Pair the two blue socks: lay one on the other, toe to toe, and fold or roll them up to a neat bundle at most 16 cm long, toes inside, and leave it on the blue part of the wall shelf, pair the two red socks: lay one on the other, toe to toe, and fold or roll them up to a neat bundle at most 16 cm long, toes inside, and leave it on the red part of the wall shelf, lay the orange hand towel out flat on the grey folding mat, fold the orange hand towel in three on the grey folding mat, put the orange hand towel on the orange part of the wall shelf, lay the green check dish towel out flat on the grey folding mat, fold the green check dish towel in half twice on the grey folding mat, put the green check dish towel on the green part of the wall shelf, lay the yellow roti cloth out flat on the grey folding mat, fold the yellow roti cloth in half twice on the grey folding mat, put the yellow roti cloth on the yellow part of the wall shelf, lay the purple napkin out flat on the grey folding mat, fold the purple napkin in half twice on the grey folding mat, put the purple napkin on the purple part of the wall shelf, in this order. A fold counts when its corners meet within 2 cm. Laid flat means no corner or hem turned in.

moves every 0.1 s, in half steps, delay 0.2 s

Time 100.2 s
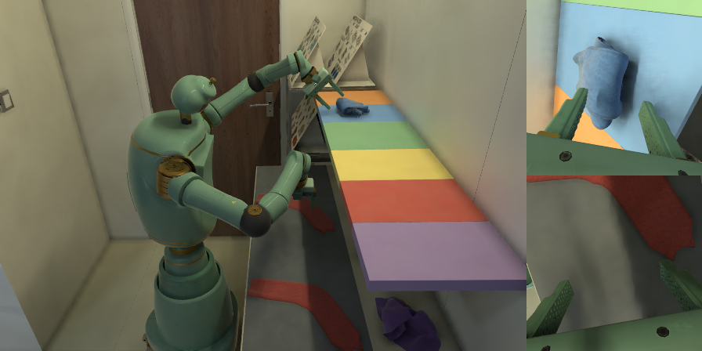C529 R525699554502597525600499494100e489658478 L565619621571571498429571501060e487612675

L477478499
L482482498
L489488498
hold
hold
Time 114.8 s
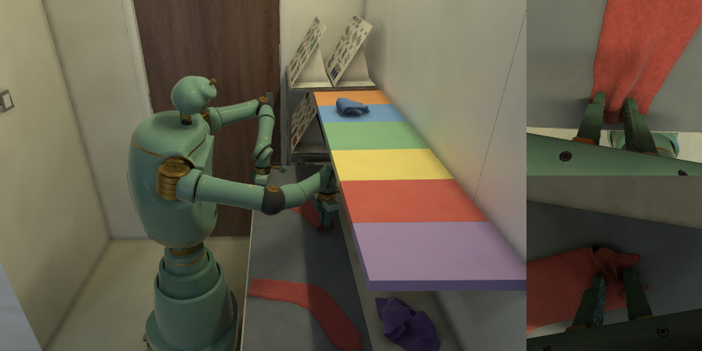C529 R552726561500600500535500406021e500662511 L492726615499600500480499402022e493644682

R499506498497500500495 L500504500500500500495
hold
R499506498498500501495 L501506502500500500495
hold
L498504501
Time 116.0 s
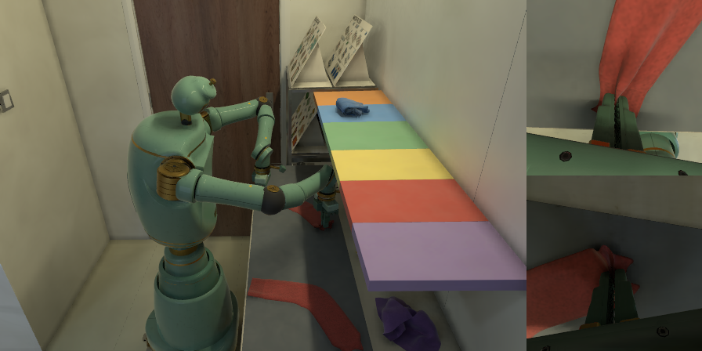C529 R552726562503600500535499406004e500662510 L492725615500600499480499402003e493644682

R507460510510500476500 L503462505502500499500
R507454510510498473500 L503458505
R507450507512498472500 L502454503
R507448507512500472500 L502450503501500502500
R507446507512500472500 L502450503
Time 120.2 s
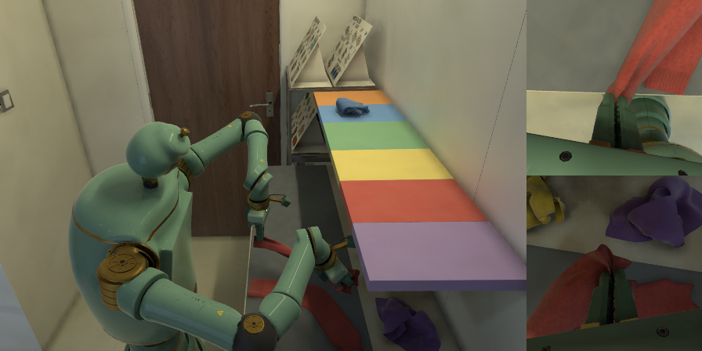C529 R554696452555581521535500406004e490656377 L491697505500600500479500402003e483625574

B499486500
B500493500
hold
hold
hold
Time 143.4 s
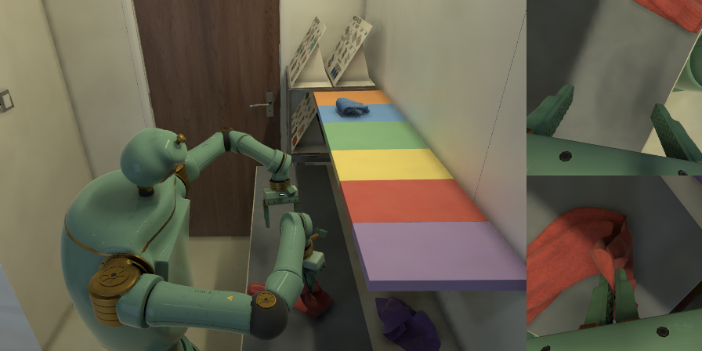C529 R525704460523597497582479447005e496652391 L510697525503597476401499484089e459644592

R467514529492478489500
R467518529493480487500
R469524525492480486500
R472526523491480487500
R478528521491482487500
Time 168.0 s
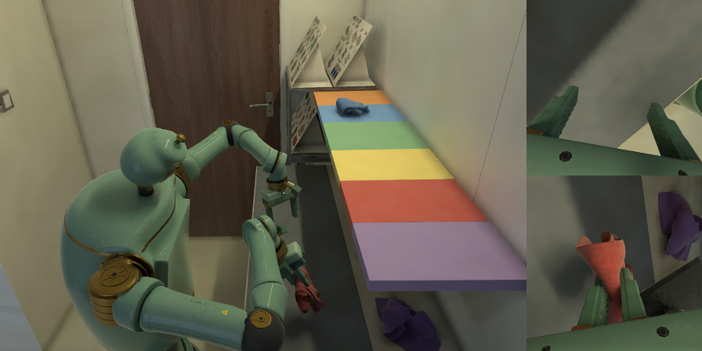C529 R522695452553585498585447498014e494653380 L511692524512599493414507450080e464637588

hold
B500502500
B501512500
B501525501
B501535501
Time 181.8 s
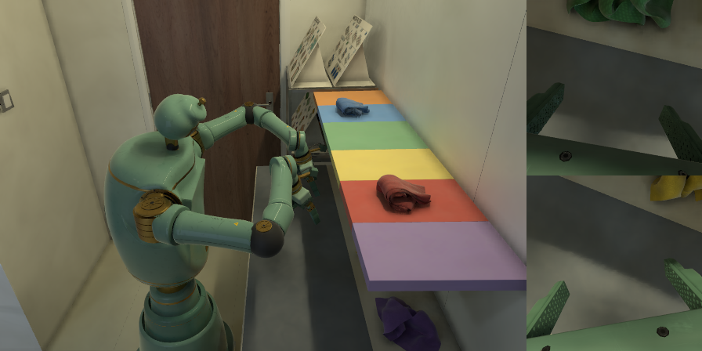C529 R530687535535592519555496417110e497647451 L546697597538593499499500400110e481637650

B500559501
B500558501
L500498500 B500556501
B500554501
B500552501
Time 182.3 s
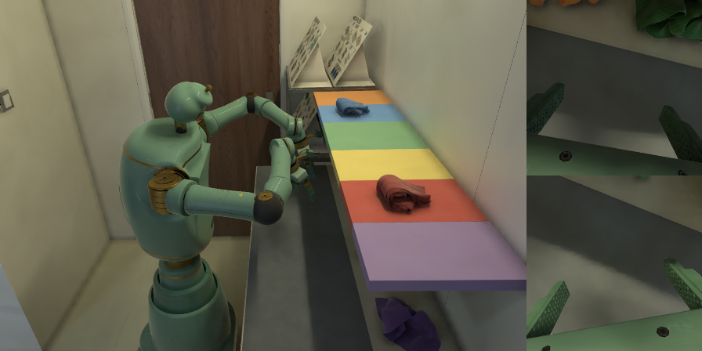C529 R530687565535592519556496417110e497647483 L546697627538593499499500400110e481637682

B500548501
B500543500
B500538500
B500532501
B500526501
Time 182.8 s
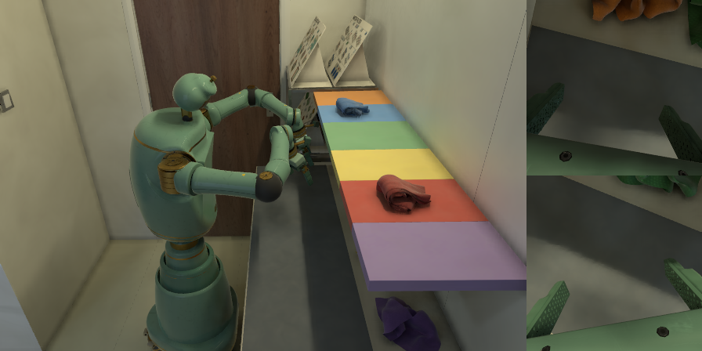C529 R530687591535592519556496417110e498647509 L546697652538593499499500400110e481637708

B500519500
B500513500
B500506500
hold
hold
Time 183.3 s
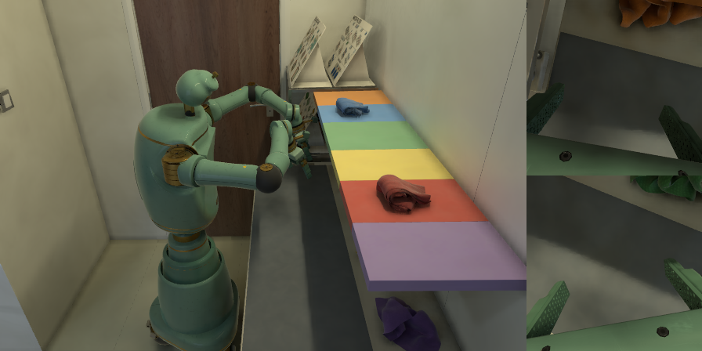C529 R530687600535592519556496417110e498647519 L546697662538593499499499400110e480637718

R499500496 L502498496504508495495
R500504497 L504500495510514490490
R500504497500498500500 L505500494513516488500
R501504494 L508500494513518488493
R501504494 L510498493512520486500
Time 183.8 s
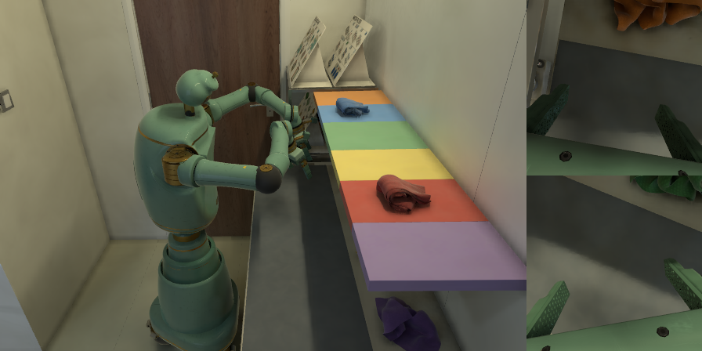C529 R531687600535592520557496418110e498648518 L547697661543590502491506401100e481638717

R502504496 L511498492514520485494
R501504494501498502500 L513498491514522485500
R501502492 L516500491514522485493
R503502493502498499500 L516502491516522484500
R502504496 L515502490517524483492
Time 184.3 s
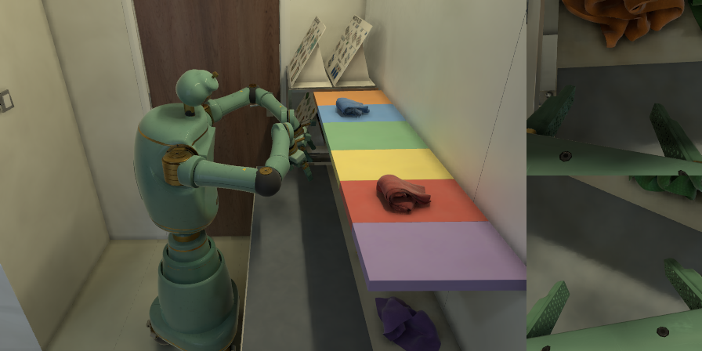C529 R531689598534592521558497418110e497649516 L551697659555583503473522406080e482640716

R501506494500498500500 L516502488517526483500
R501506494 L518500487517526483493
R501506494 L518500487517524483500
R501506492500498500500 L519502489517524483493
R503506493 L521502488520524483500
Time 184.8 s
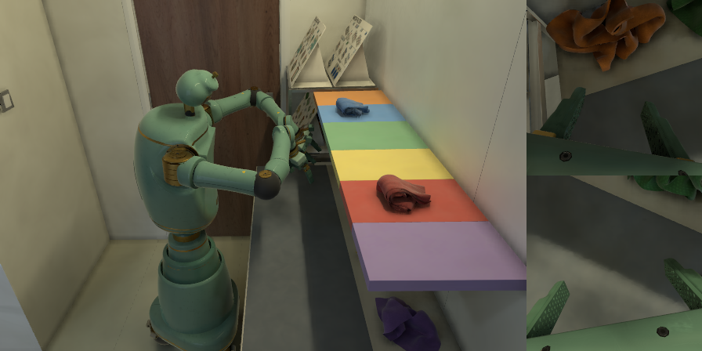C529 R532691596534592521559497419110e497651515 L556698655569573502457542420065e483643715

R504506495503498500500 L522502486520522483496
R505506494503498500500 L523502488523520484500
R504506492502496499500 L523504488526518484500
R504506492 L526506489527516483500e516504478
R505504494502498499500 L527508490526514481493
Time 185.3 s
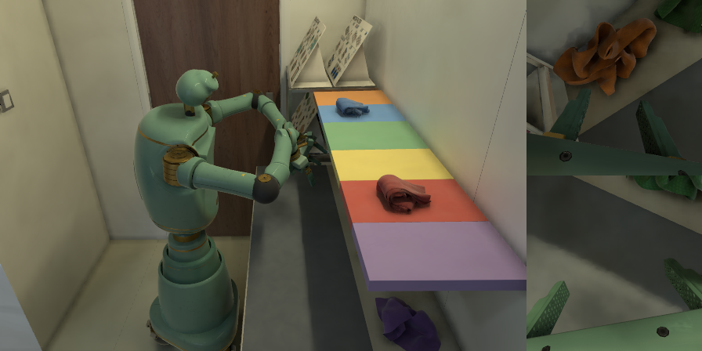C529 R533693594533591524561498421110e495653512 L564699652580560501451567444054e486646712

R505504494502498499500 L529508489526514484500
R505506494502496499500 L529510489526514484500
R505504494 L529510489524514485500
R505504494502498499500 L526512489524514485493
R504502495502498499500 L526510489524514485500
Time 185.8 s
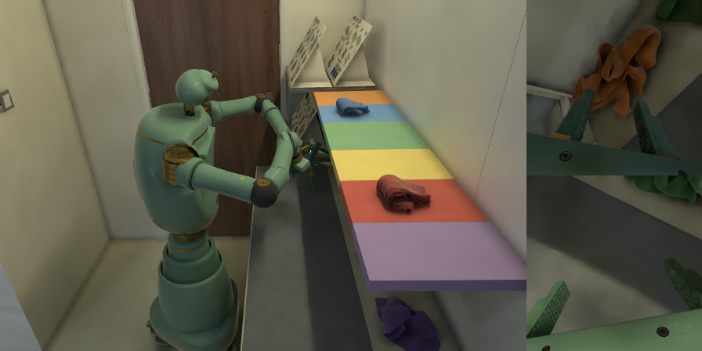C529 R535694592534591526563499422110e494656511 L573702649588547502456585470040e490649706

R504502495 L527508490521514485500
R505504494500498500500 L525510490519514486500
R505504494502496499500 L526510491519512489494e512504479
R504504495 L526510491519510489500
R504504495 L523508491516510488500
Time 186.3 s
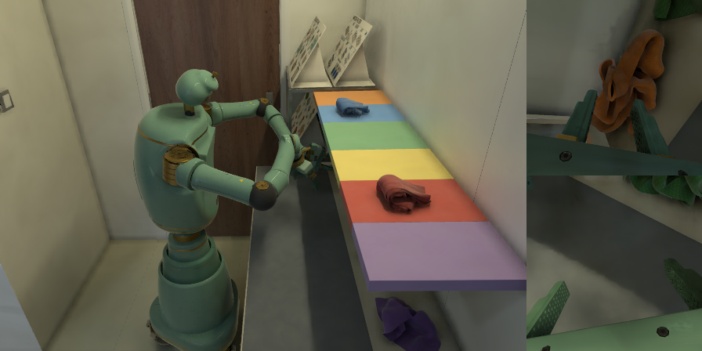C529 R537695591533590528565499424110e493657509 L580705646593536500464593491034e494652700

L514504495510506493500
R500498500500498500500
hold
hold
hold
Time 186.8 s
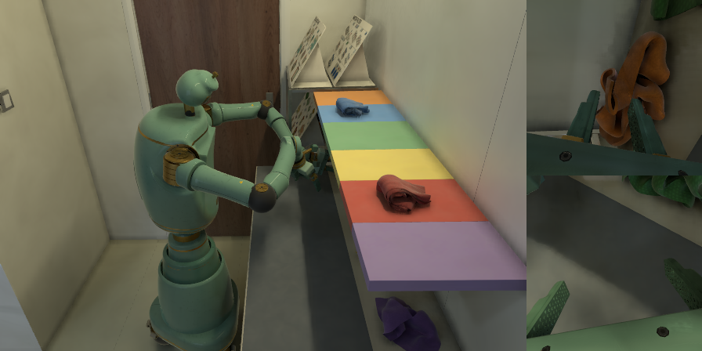C529 R537696590533590528566500425110e493658508 L583706645595531498469595500034e495654697

hold
L498500501
hold
L498498501
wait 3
L506498495499500498500
L514498492499500496495
L517498490500500493500
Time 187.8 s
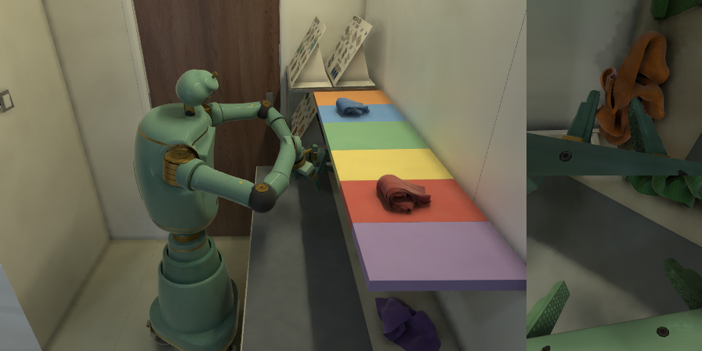C529 R537696590533590528566500425110e493658508 L584706644595530498470595500033e495654697

L521496492501500492500
L523496494500500493500
L523496498500500493500
L523498501
L521498502499500496500
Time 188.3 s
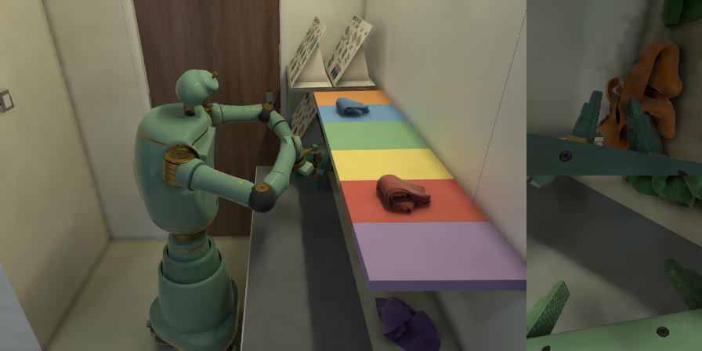C529 R538696590533590528566500425110e493658508 L591705643597524498476597500029e497657693

L521498502499500496500e506500484
L518500502500500497500
L510500500
hold
hold
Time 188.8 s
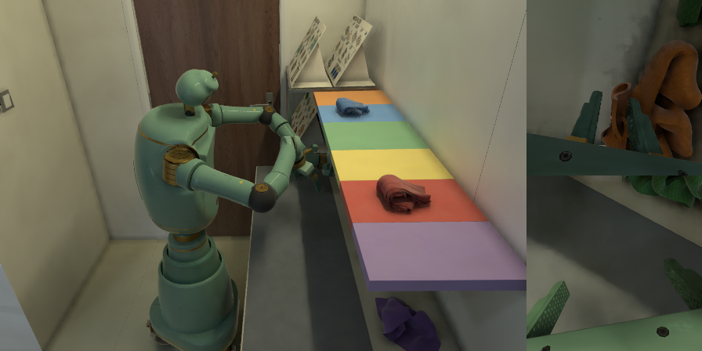C529 R538696590533590528566500425110e493658508 L595706643598521498479598500029e498658689

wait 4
L503496500500500500486
L506494501500500500477
L506494501
hold
hold
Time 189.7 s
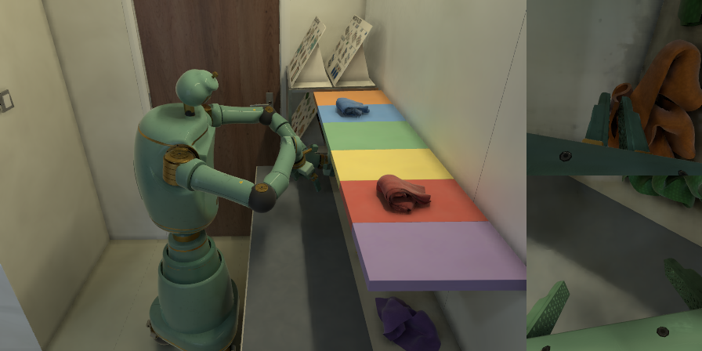C529 R538696590533590528566500425110e493658508 L597705643598521498479598500003e498657688

L500498500
hold
hold
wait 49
L491482501
L484466502
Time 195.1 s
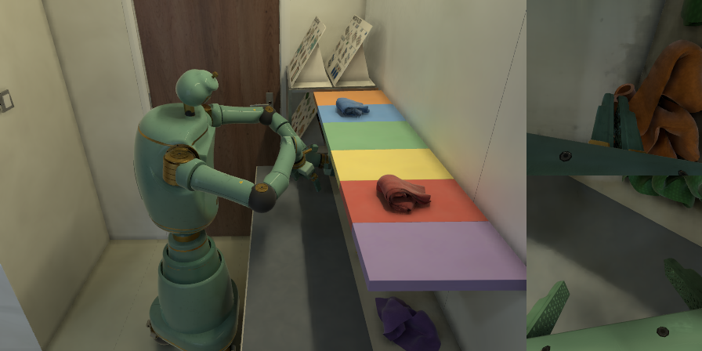C529 R538696590533590528566500425110e493658508 L597705644598521498479598500003e498657688

L480456502
L475452503
L474452504e490464527
L471456504500500503500
L466454504499500506500
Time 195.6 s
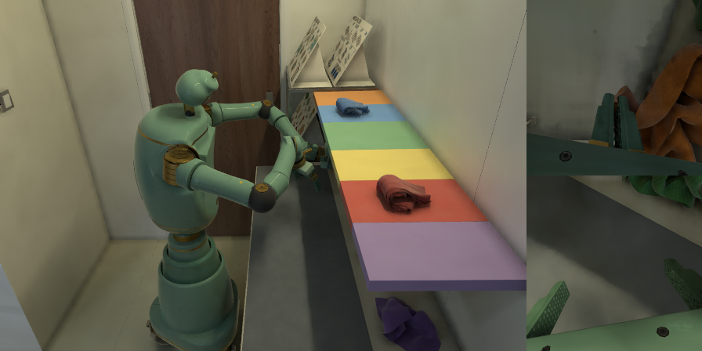C529 R538696590533590528566500425110e493658508 L591694644598521498479598500003e496650695

L461454504499500506500
L455458503502500506500
L452462502500500507500e484464526
L452466502499500506500
L454470504501500504500
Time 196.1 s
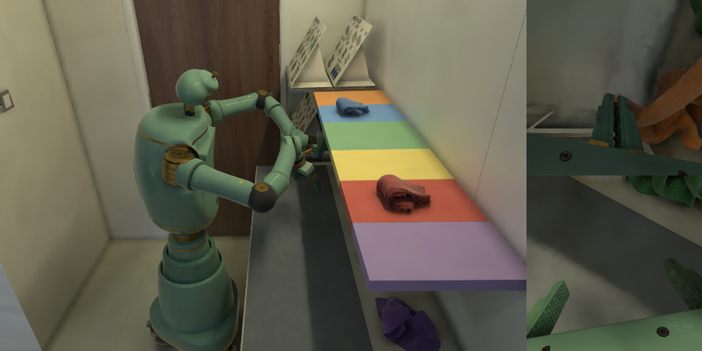C529 R537696590533590528566500425110e493658508 L579682645596527498473596500003e492640703

R498498501 L454472504501500504500
L458476503501500504500
L477486502
hold
hold
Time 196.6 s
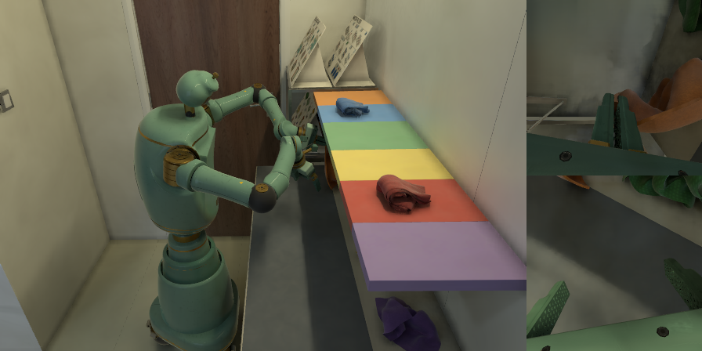C529 R537696590533590528566500425110e493658508 L569676646595530498470595501003e487636709

hold
L497500500
hold
hold
hold
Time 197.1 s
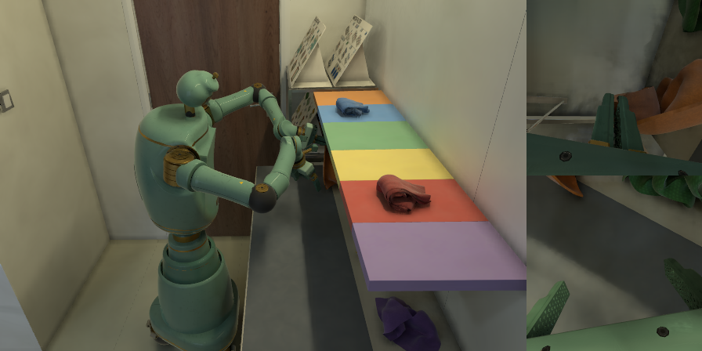C529 R537696590533590528566500425110e493658508 L569676646595531498469595500003e487636709

L498498501
hold
hold
hold
hold
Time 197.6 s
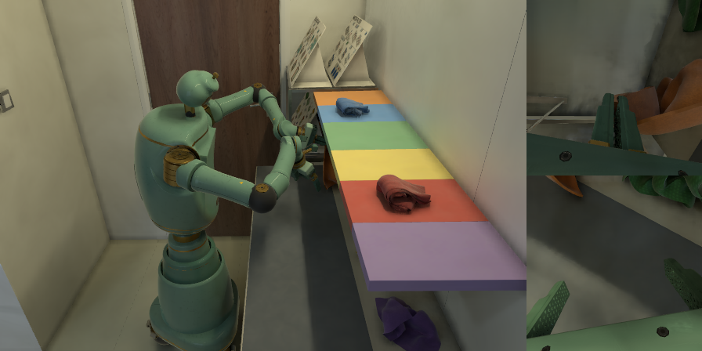C529 R537696590533590528566500425110e493658508 L569676646595531498469595500003e487636709

hold
R500498493501492494500 L480498502500502503497
R501498487501484487500 L461496504500506503500e481490521
R498496484501482484500 L454494504501510502500
R497494482501480484500 L452492505500510503504
R499492481500480483500 L452494505500510503500
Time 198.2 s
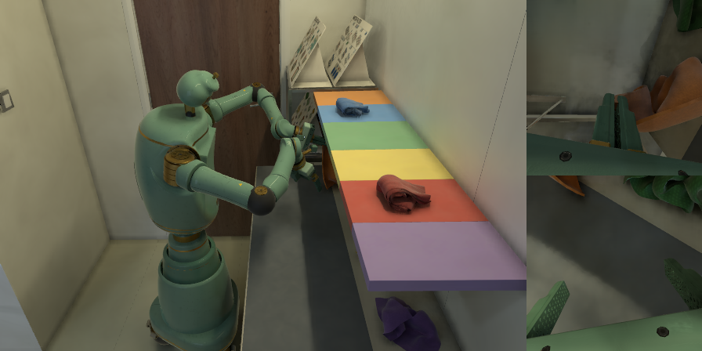C529 R538695588537587532572495431110e490660505 L562675647595532494468595502002e484635713

R499488481500480483500 L455490503501510502500
R496488481502478482500 L454484501501510504500
R493488480502476482500 L452480502501512504500
R493488480500474480500 L456476500501512502500e467484526
R494490482500474480500 L458474500500512503500
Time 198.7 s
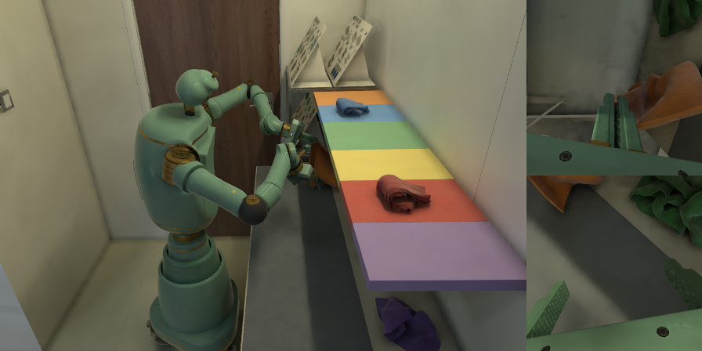C529 R537693583543580541583482448110e484663496 L549672648592535485465594505003e475634722

R494490482500474480500 L463474500501512504500
R494486482500474480500 L466470500501512504500
R495484479501476477500 L464466498501512504500
R494482477501478474500 L466462497502514503500
R490480475502478472500 L468454493503514505500
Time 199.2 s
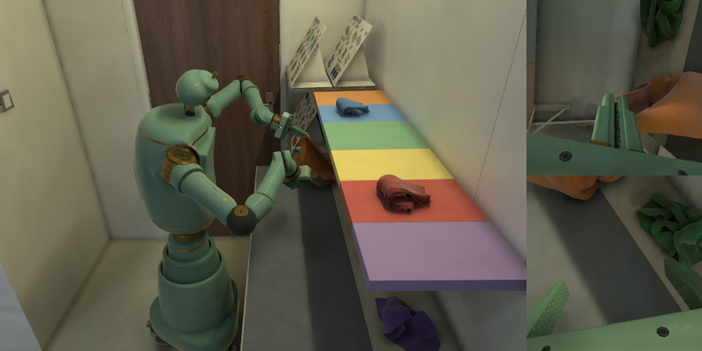C529 R536690578546572552588466468110e475666487 L540665648589538475464593509003e465630728

R490478475502478472500 L469446491502514506500
R490476475501478470500 L467438489502514506500e464468508
R490474475501478470500 L468430486502514506500
R490474475502480472500 L471426484502514506500
R489476474502480472500 L474424484503514505500
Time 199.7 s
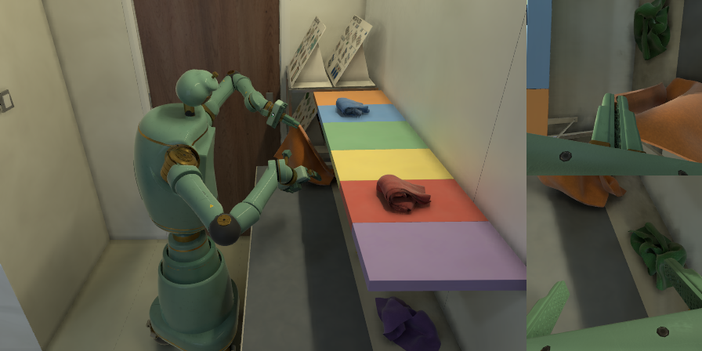C529 R534684571552558563581443486110e463666478 L531651645583542464461591516003e455623731

R490476475502478472500 L481424484503514505500
R491476474501478470500 L486424483502514506500e495480494
R494478475499482468500 L487426485501512504500e504488492
R494478477499486468500 L488432487502508503500
R495478479501488470500 L490432490502506503500e512484486
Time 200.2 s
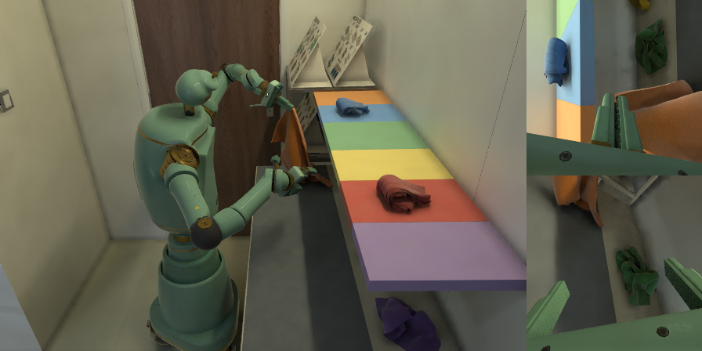C529 R531677564553542574563422499110e452663472 L525630641576547455459588524003e452616730

R496478478501490470500 L493434490
R496480478501490470500 L495436489501504502500
R495480479501490470500 L491432487501504502500e512474479
R494480482499492471500 L491432487502504503500
R496480484499492471500 L496434488502504503500
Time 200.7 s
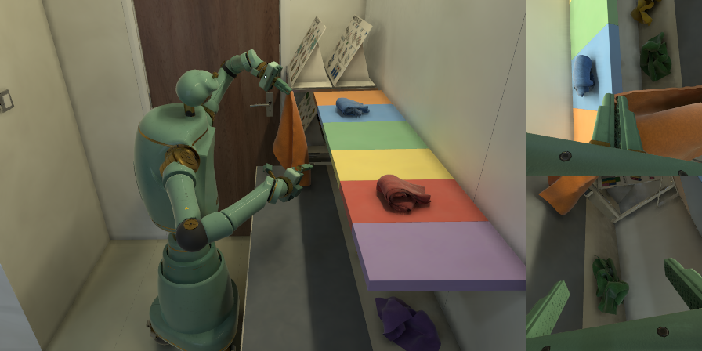C529 R530671557555525580535407505110e443662469 L522609637572550452458586527003e455610725

R496480484500490473500 L497436492501504502500
R495482486500490476500 L495438494e515482477
R495482489500492476500 L497440492501502502500
R496482491501494477500e490534507 L500450493501504502500
R498488494501496487500 L499468496
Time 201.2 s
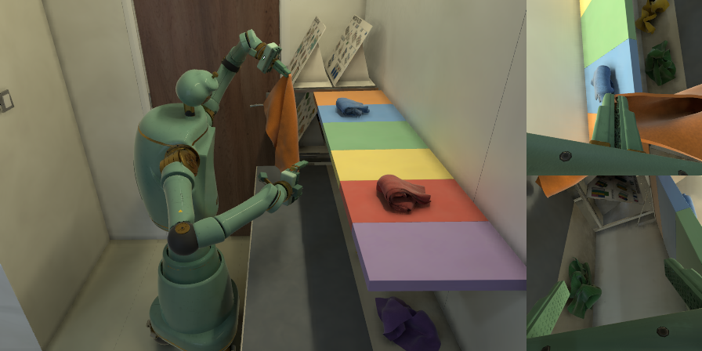C529 R529666553553513584513401507110e439666468 L521593635569552451457585530003e459603718

hold
hold
L500500500
R499500498
hold
